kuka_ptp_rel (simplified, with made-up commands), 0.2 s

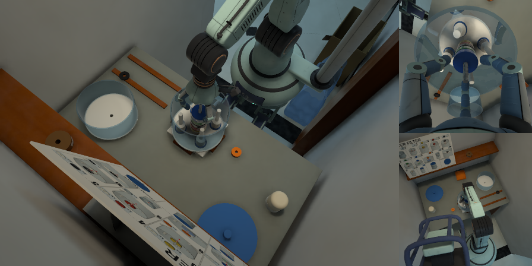R joints 7 -5 118 1 57 -8, 346 -39 160, 0 0 -100, 100 2 0, 63, tips 0 -40 147, 34 19 146, -34 19 146. Torso joints 155. Base. Camera 713 192 916, -36 -22 -91, -62 79 6

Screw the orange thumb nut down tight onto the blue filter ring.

PTP_REL {A1 -0.38, A2 -1.79, A3 -3.33, A4 -0.15, A5 5.05, A6 0.04}
GRIP(63.1)
